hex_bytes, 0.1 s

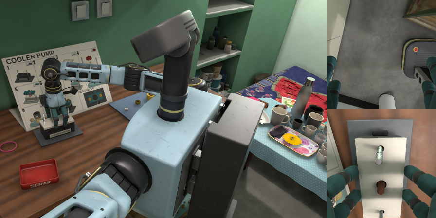R -346 738 984, 0 100 0, 59 0 -81, 56, tips 19 -36 131, 19 36 131, -19 36 131, -19 -36 131. L -400 590 313, 0 100 0, 44 0 90, 112, tips 19 66 131, 19 -66 131, -19 -66 131, -19 66 131. Base. Camera 811, 6 55 84, 99 -11 0

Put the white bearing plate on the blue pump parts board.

7FD7FD7FF800800800A9F80085E7F080076E7DA8007677D980089A7DA800800800800800800000800800800800800800800800800800800800800800800
